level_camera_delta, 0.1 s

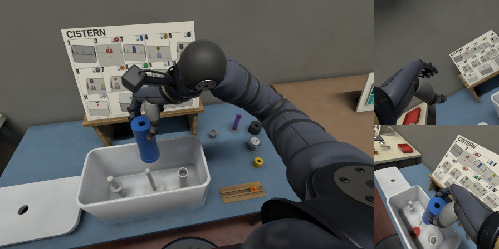R -107 315 259, -27 93 -25, -65 2 76, 43, tips 15 16 124, 25 73 125, 6 75 125, -10 43 56, -22 41 51. L -458 167 154, 12 81 58, 8 57 -82, 65, tips 15 -7 124, 21 -87 125, 4 -86 125, -12 -87 122, -27 -88 110. Base. Head -26 49. Camera 669, 0 76 65, 100 0 0

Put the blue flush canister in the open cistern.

R487529475503499500485t501524495i498488497m500488497r500500500l501499501 L501500500500500500501t500500500i500500500m500500501r500500500l500499500 E501500
